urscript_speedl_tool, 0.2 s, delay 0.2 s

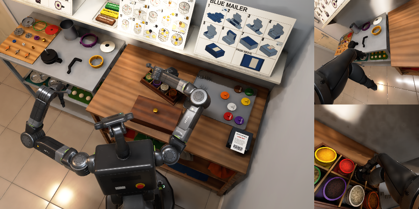R 51 1395 979, 10 99 4, 69 -10 72, 3, tips 13 37 123, 23 51 124, 6 58 126, -10 43 56, -22 42 51. L -564 1243 761, 0 100 0, 11 0 -99, 96, tips 15 12 123, 21 -106 124, 4 -106 125, -13 -107 122, -28 -104 102. Base. Camera 1471, -2 87 49, 100 3 0

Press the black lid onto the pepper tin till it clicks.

speedl(in_tool([0.002, -0.003, 0.013, 0.00, 0.00, 0.00]), a=5) # right
rq_move(255) # right
set_thumb([0.000, 0.000, 0.000]) # right
set_index([0.000, 0.000, 0.000]) # right
set_middle([0.000, 0.000, 0.000]) # right
set_ring([0.000, 0.000, 0.000]) # right
set_little([0.000, 0.000, 0.000]) # right
speedl(in_tool([0.000, 0.000, 0.000, 0.00, 0.00, 0.00]), a=5) # left
rq_move(0) # left
set_thumb([0.000, 0.000, 0.000]) # left
set_index([0.000, 0.000, 0.000]) # left
set_middle([0.000, 0.000, 0.000]) # left
set_ring([0.000, 0.000, 0.000]) # left
set_little([0.000, 0.000, 0.000]) # left
set_base([0.000, 0.000, 0.00])
